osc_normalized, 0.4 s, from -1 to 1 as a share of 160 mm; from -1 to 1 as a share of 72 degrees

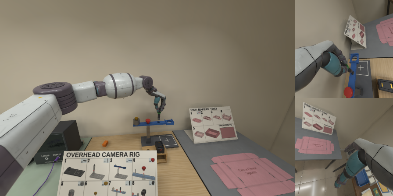R 620 -607 1245, 0 0 -100, 100 0 0, 119, tips 21 -13 152, 30 130 154, 6 130 155. L 905 249 1136, 0 -2 -100, -88 47 -1, 9, tips 22 -43 152, 30 -71 154, 5 -75 154. Base. Head 25 17. Camera 217 38 1450, 87 40 -30, 42 -91 0

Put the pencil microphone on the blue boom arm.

[0.000, 0.000, 0.000, 0.000, 0.000, 0.000, -1.00, 0.000, 0.000, 0.000, 0.000, 0.000, 0.000, 0.000, 0.000, 0.000, 0.005, 0.002, -0.046, 0.000, 0.000, 0.000, 1.00, 0.000, 0.000, 0.000, 0.000, 0.000, 0.000, 0.000, 0.000, 0.000, 0.000, 0.000, 0.000, 0.000, 0.000]
